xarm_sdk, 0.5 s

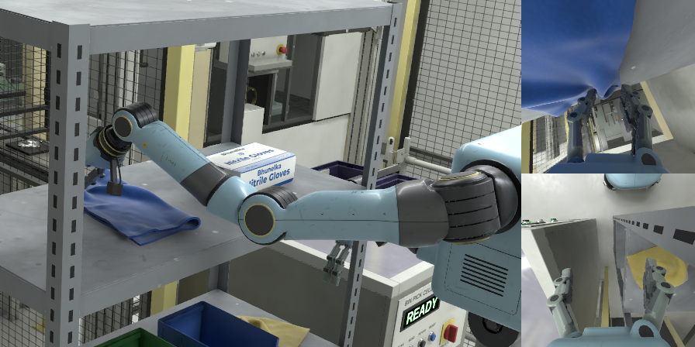R 516 -241 1100, 0 0 -100, 0 100 0, 104. L 792 411 1402, 70 6 -71, 23 92 31, 42. Camera -530 1491 2004, 58 -75 -31, -77 -64 10
right.set_servo_cartesian([515.6, -240.9, 1099.6, -180.0, 0.0, 180.0])
right.set_gripper_position(850)
left.set_servo_cartesian([792.0, 410.5, 1402.2, 156.5, 39.2, 150.6])
left.set_gripper_position(345)

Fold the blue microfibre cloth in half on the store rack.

right.set_servo_cartesian([515.7, -241.0, 1099.6, -180.0, 0.0, 180.0])
left.set_servo_cartesian([780.3, 415.8, 1437.3, 160.2, 40.1, 154.8])
left.set_gripper_position(373)
